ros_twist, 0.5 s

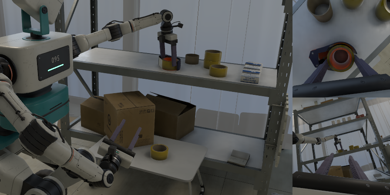R 428 76 616, 0 94 34, 92 13 -36, 59. L 370 755 718, 8 11 -99, 79 -61 0, 94. Camera 897 -1053 1199, -32 88 -35, 94 35 3

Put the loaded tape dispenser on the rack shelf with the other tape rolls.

right_twist: {linear: {x: 0.000, y: 0.000, z: 0.000}, angular: {x: 0.00, y: 0.00, z: 0.00}}
right_gripper: {position: 0.059}
left_twist: {linear: {x: 0.000, y: 0.000, z: -0.003}, angular: {x: 0.01, y: 0.01, z: 0.00}}
left_gripper: {position: 0.104}
